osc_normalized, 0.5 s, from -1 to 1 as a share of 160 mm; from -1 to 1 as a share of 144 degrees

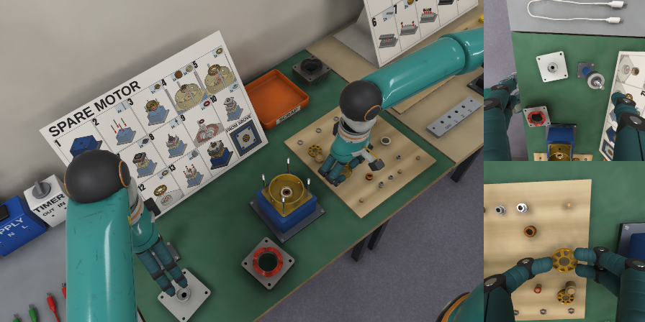R 464 -186 31, 0 0 -100, 24 97 0, 26, tips 0 -23 130, 12 19 131, -12 21 131. L 597 223 172, -1 0 -100, 97 -26 -1, 126, tips 0 75 146, 12 -74 147, -12 -74 146. Base. Camera 277 262 778, 44 -36 -82, -75 -65 -11

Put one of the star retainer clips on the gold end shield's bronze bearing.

[0.088, 0.211, 0.452, 0.000, 0.000, 0.000, 0.82, 0.000, 0.000, 0.000, 0.000, -0.011, -0.005, 0.000, 0.000, 0.000, 0.000, 0.000, 0.000, 0.000, 0.000, 0.000, -1.00, 0.000, 0.000, 0.000, 0.000, 0.000, 0.000, 0.000, 0.000, 0.000, 0.000, 0.000, 0.000]
